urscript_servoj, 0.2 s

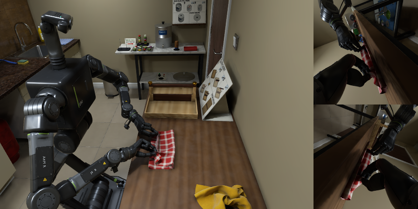R joints 10 45 -52 119 -15 -17 -24, 414 -81 47, 94 7 -34, -6 100 5, 0, tips 16 42 123, 24 55 125, 7 54 124, -10 43 56, -22 42 51. L joints 26 49 -75 121 -45 -32 13, 404 76 46, 94 0 -34, -2 100 -7, 0, tips 16 -41 123, 23 -55 125, 7 -55 125, -10 -43 56, -22 -42 51. Torso joints 332. Base. Camera 545 -855 833, -11 84 -54, 99 11 -4
servoj([0.1748, 0.7852, -0.8993, 2.0785, -0.2702, -0.2964, -0.4210]) # right
rq_move(255) # right
set_thumb([0.016, 0.042, 0.123]) # right
set_index([0.024, 0.055, 0.125]) # right
set_middle([0.007, 0.054, 0.124]) # right
set_ring([-0.010, 0.043, 0.056]) # right
set_little([-0.022, 0.042, 0.051]) # right
servoj([0.4527, 0.8545, -1.3148, 2.1086, -0.7825, -0.5653, 0.2279]) # left
rq_move(255) # left
set_thumb([0.016, -0.041, 0.123]) # left
set_index([0.023, -0.055, 0.125]) # left
set_middle([0.007, -0.055, 0.125]) # left
set_ring([-0.010, -0.043, 0.056]) # left
set_little([-0.022, -0.042, 0.051]) # left
set_torso([0.332])
set_base([0.000, 0.000, 0.0000])

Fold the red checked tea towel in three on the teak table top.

servoj([0.1803, 0.7838, -0.9015, 2.0736, -0.2675, -0.2952, -0.4211]) # right
set_thumb([0.017, 0.053, 0.118]) # right
set_index([0.022, 0.047, 0.122]) # right
set_middle([0.006, 0.049, 0.121]) # right
set_little([-0.021, 0.041, 0.051]) # right
servoj([0.4537, 0.8523, -1.3141, 2.1050, -0.7818, -0.5636, 0.2284]) # left
rq_move(254) # left
set_thumb([0.017, -0.054, 0.118]) # left
set_index([0.022, -0.048, 0.122]) # left
set_middle([0.006, -0.048, 0.122]) # left
set_ring([-0.010, -0.044, 0.056]) # left
